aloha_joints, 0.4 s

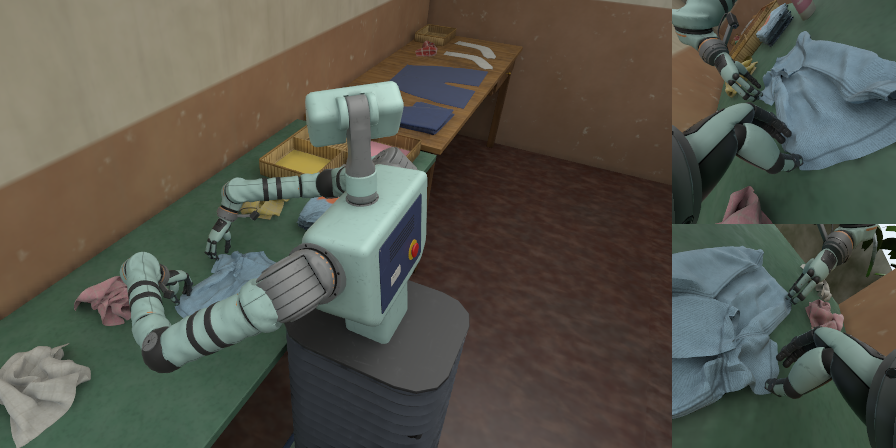R joints 53 32 -44 72 101 -74 -28, 544 -87 31, 0 0 -100, 19 98 0, 28, tips 12 19 104, 18 60 106, 3 60 105. L joints 50 37 -43 77 106 -78 -32, 518 114 32, 0 0 -100, -7 100 0, 28, tips 13 -19 105, 18 -60 105, 3 -60 106. Torso joints 251. Base. Camera -301 764 1016, 37 -71 -60, -88 -48 2
[0.877, 0.644, -0.757, 1.351, 1.859, -1.363, -0.565, 0.35, 0.013, -0.019, 0.105, 0.018, -0.060, 0.105, 0.003, -0.060, 0.106, 0.933, 0.565, -0.776, 1.255, 1.769, -1.288, -0.481, 0.35, 0.012, 0.019, 0.104, 0.018, 0.060, 0.106, 0.003, 0.060, 0.105, 0.251, 0.000, 0.000, 0.000]

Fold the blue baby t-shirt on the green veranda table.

[0.869, 0.624, -0.758, 1.317, 1.843, -1.347, -0.599, 0.35, 0.013, -0.019, 0.105, 0.018, -0.060, 0.105, 0.003, -0.059, 0.105, 0.925, 0.548, -0.774, 1.218, 1.758, -1.272, -0.519, 0.35, 0.013, 0.018, 0.105, 0.018, 0.060, 0.106, 0.003, 0.060, 0.105, 0.251, 0.000, 0.000, 0.000]
